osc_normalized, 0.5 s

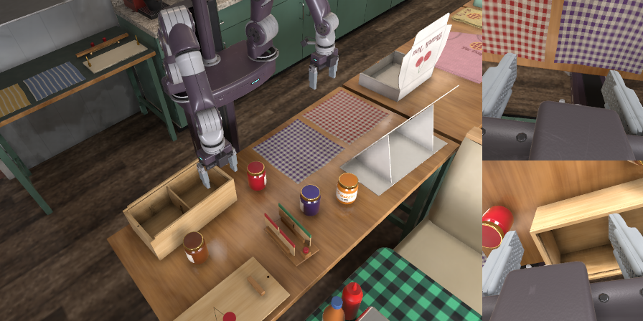R 446 -309 258, 0 0 -100, 0 -100 0, 94. L 330 264 282, 0 0 -100, 0 -100 0, 94. Base. Camera 1143 -644 1092, -60 36 -71, 60 79 -10

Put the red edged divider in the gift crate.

[0.001, 0.005, 0.002, 0.000, 0.000, 0.000, -1.00, 0.000, 0.005, -0.001, 0.000, 0.000, 0.000, -1.00, 0.620, 0.318, 0.003]
